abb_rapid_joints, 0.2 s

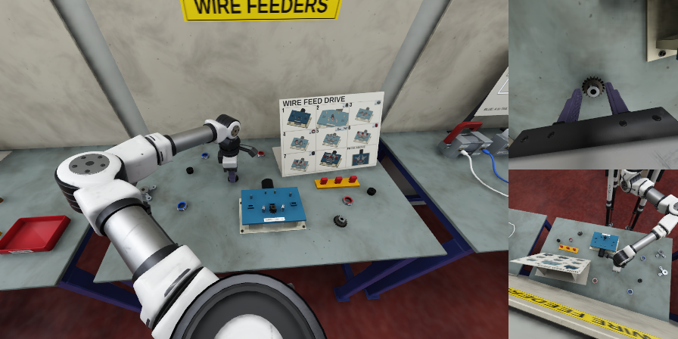R joints -52 99 103 97 83 77 48, 764 45 29, 0 1 -100, -100 3 0, 44. Torso joints 607. Base. Head -4 47. Camera 250 -6 599, 68 -5 -73, -7 -100 0
MoveAbsJ [-52.0,98.6,102.8,97.4,83.0,76.7,48.4], vmax, fine, tool0;
g_MoveTo 44.0;
Set_torso [607.0];
Set_base [0.0,0.0,0.0];
Set_head [-3.9,46.7];

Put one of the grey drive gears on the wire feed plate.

MoveAbsJ [-52.1,98.4,103.0,97.3,83.3,76.5,48.5], vmax, fine, tool0;
